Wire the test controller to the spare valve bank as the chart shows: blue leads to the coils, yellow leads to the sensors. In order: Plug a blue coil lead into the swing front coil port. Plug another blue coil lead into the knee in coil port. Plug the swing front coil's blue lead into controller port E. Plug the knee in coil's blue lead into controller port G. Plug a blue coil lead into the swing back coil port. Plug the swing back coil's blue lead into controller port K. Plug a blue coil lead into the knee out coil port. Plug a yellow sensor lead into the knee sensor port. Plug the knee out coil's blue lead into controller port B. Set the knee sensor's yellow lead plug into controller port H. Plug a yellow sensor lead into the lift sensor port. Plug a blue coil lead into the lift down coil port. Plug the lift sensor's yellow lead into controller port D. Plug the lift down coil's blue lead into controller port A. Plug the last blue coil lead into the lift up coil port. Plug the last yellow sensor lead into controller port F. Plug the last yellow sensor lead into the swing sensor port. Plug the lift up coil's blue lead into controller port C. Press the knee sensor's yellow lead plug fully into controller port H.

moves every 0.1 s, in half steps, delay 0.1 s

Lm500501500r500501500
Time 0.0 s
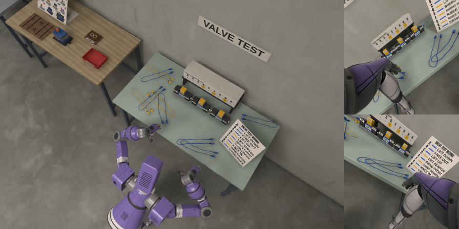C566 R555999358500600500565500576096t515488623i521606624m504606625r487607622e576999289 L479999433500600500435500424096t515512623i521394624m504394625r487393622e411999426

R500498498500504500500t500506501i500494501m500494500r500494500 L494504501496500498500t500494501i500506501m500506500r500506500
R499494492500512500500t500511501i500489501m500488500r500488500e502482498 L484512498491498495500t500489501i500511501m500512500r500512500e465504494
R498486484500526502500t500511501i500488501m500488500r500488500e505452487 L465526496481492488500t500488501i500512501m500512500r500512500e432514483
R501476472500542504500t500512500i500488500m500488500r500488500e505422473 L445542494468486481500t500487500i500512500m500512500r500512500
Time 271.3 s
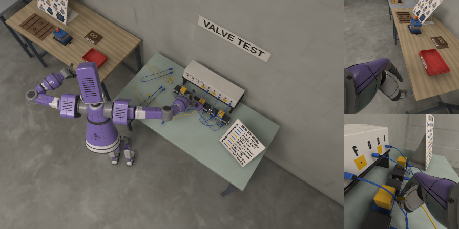C566 R575999507517590540577513438000t509539623i517560625m507545563r490543555e503945452 L313991561557578524577458453013t515473624i515433625m507457574r490460566e253946483

R504504520
hold
hold
R499504512
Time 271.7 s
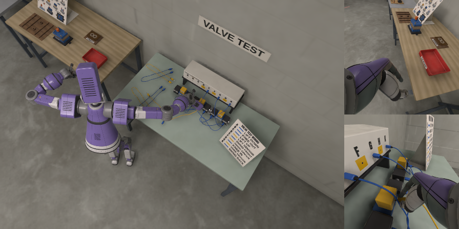C566 R575999508517590540577513438000t506540622i517560625m507545563r490543555e503946453 L313991561557578524577458453013t515473624i515433625m507457574r490460566e253946483

R495504509t512522491i504474489
R492504503t511521492i503475490
R490504499t511520492i504476490
R489502495
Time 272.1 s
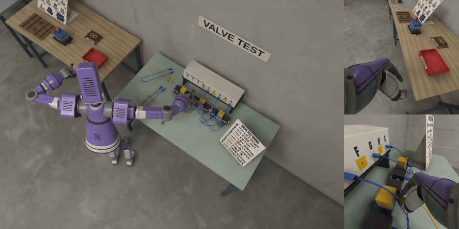C566 R575999508517590541577513438000t507540622i516561625m507545563r490543555e503944452 L313991561557578524577458453013t515473624i515433625m507457574r490460566e253946483

R487500491t508520492
R491498491
hold
Ri505476490
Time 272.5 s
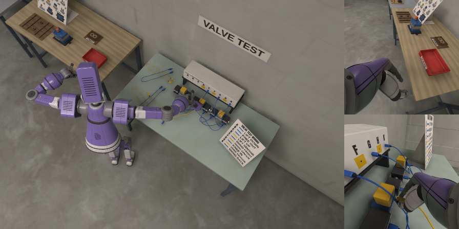C566 R573999506517589541578514439000t511538623i515561625m507545563r490543555e503942450 L313991562557578524577458453013t515473624i515433625m507457574r490460566e253946483

Rt507521492
hold
hold
R489496489
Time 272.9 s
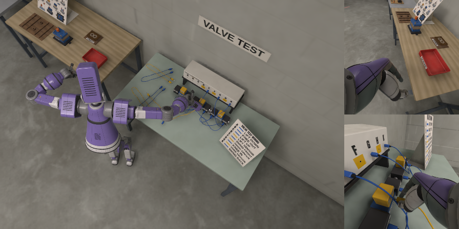C566 R573999506517590541578514439000t511537623i515560625m507545563r490543555e503942450 L313991562557578524577458453013t515473624i515433625m507457574r490460566e253946483

R474494481500498500500
R442492482498490500500
R409490492496484498500e492448461
R389496514496478496500e493464469
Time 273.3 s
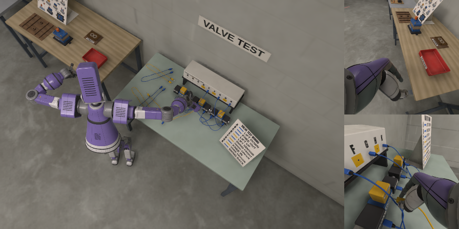C566 R567999503516590541579513441000t511537623i516560625m507545563r490543555e503936446 L313991562557578524577458453013t515473624i515433625m506457574r490460566e253946483

R379506537496474496500
R380510549496472496500
R379518551494470497500
R384524548496470496500
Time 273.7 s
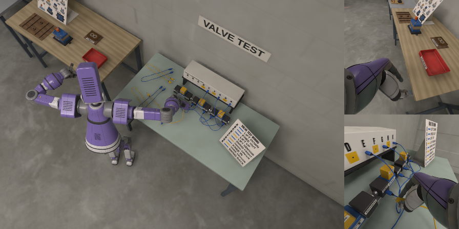C566 R542999509512591541589509455000t511537623i516560625m507545563r490543555e502932442 L313991562557578524577458453013t515473624i515433625m506457574r490460566e253946483

R388532548496472496500
R391540552497472494500
R399548553497474494500
R409558548498476496500i504478491
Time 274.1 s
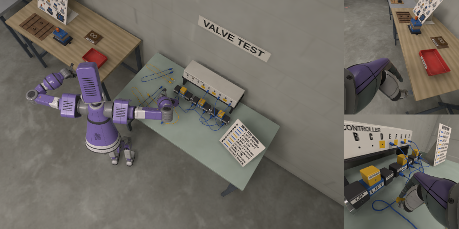C566 R519999519507592540597504474000t511537623i516560625m507545563r490543555e503940448 L313991561557578524577458453013t515473624i515433625m507457574r490460566e253946483

R424562538498480496500
R450554525498486496500
R475544515t509517493i491482491
R493532507t509513495i490486493
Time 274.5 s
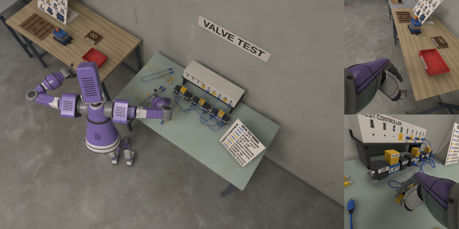C566 R503999527504592538599501488000t507546620i529553624m507545563r490543555e502954456 L313991562557578524577458453013t515473624i515433625m507457574r490460566e253946483

R496526502
R498516502i494483492
R500512502t516514496i500480491
hold
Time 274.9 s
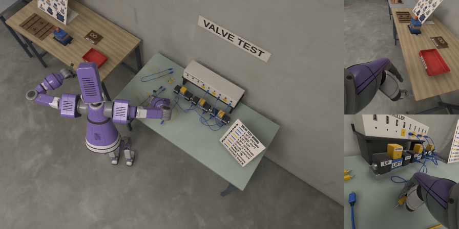C566 R501999528504592538599500489000t499544620i517556624m507545563r490543555e501959458 L313991562557578524577458453013t515473624i515433625m507457574r490460566e253946483

R498508500
hold
R500504500
hold
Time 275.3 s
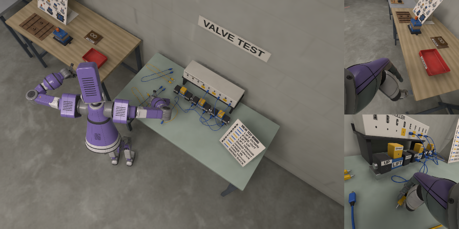C566 R501999528504592539599500489000t500545620i520553624m507545563r490543555e501959458 L313991562557578524577458453013t515473624i515433625m507457574r490460566e253946483

hold
R500500500
hold
hold
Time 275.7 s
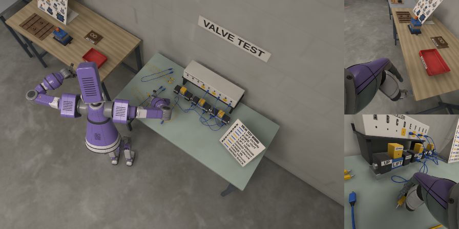C566 R501999528504592538599500489000t500545620i520553624m507545563r490543555e501959458 L313991562557578524577458453013t515473624i515433625m507457574r490460566e253946483

hold
R500500500
hold
hold
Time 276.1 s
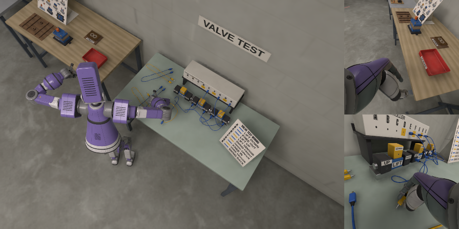C566 R501999528504592538599500489000t500545620i520552624m507545563r490543555e501959458 L313991562557578524577458453013t515473624i515433625m507457574r490460566e253946483

hold
Rt514516495r500500501
Rt515507499i499490495m499500503r500499503
Rt509493502i497503500m499499506r500499505
Rt514483504i496513501m500498508r500497507
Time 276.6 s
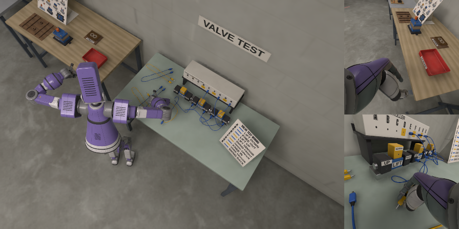C566 R501999528504592538599500489000t499545620i520552624m507544563r490543556e501959458 L313991562557578524577458453013t515473624i515433625m507457574r490460566e253946483

Rt515483504i496515502m500499508r500498507
Rt512487502i497513501m500500506r500499505
Rt505495501i498505500m500500502r500500503
Rt501500500i499500499m500501501
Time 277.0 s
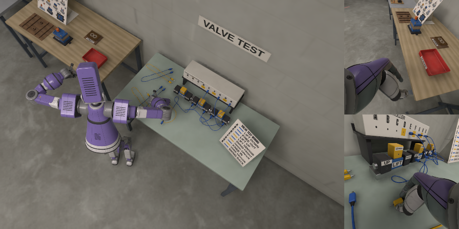C566 R501999528504592538599500489014t514526624i516568626m506543573r490540565e501959458 L313991562557578524577458453013t515473624i515433625m507457574r490460566e253946483

Ri500498500
R500494500
R500488498
R497476492
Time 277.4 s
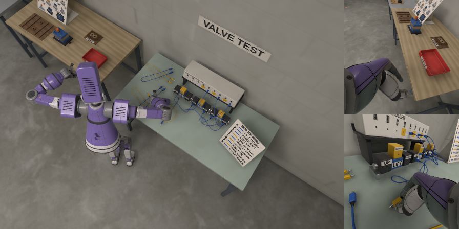C566 R501999528504592538599500489015t515526624i515568626m506544574r490540566e501959458 L313991562557578524577458453013t515473624i515433625m507457574r490460566e253946483

R496468484
R497464474
R498468466
R497476468
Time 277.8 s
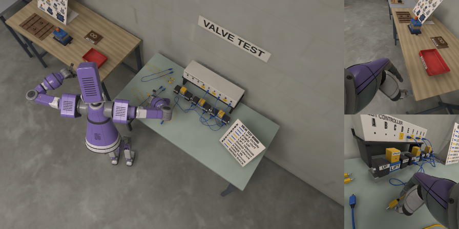C566 R501999525504592539599500489015t515526624i515568626m506544574r490540566e502954455 L313991562557578524577458453013t515473624i515433625m507457574r490460566e253946483

R497484472
R496490480
R497494486
hold
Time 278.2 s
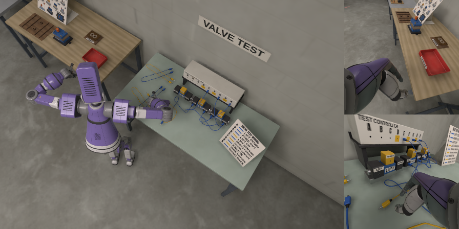C566 R500999519504592538599500489015t515526624i515568626m506544574r490540566e503948452 L313991562557578524577458453013t515473624i515433625m507457574r490460566e253946483

hold
R500498500500498500500
R502488502500496500500
R506478503500490500500
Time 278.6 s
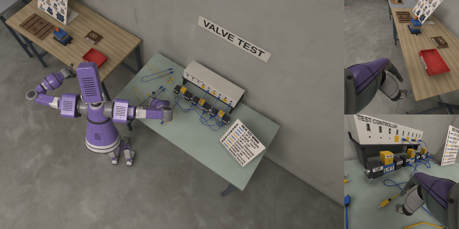C566 R500999518504592538599500489015t515526624i515568626m506544574r490540566e503947451 L313991562557578524577458453013t515473624i515433625m507457574r490460566e253946483

R513474505500474500500
R519474506498458500500
R525480507498446500500
R527488511498442500500
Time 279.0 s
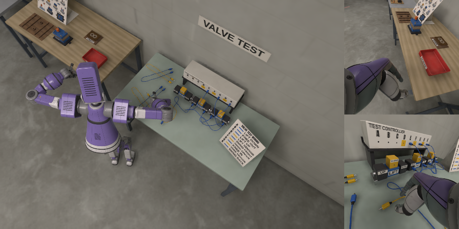C566 R502999519497592538600500507015t515526624i515568626m506544574r490540566e503939447 L313991562557578524577458453013t515473624i515433625m507457574r490460566e253946483

R526496513498438498500
R524502514498438498500
R524508514498438498500
R522512514498444498500
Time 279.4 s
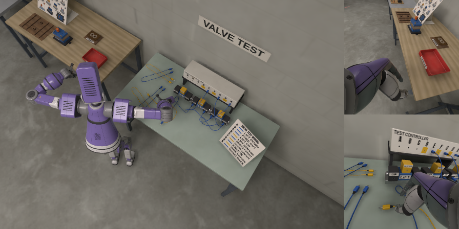C566 R507999522483593532587500549015t515526624i515568626m506544574r490540566e502931444 L313991562557578524577458453013t515473624i515433625m507457574r490460566e253946483

R518518514498452498500
R513524513498462500500
R505526510500476500500
R499520506500490500500
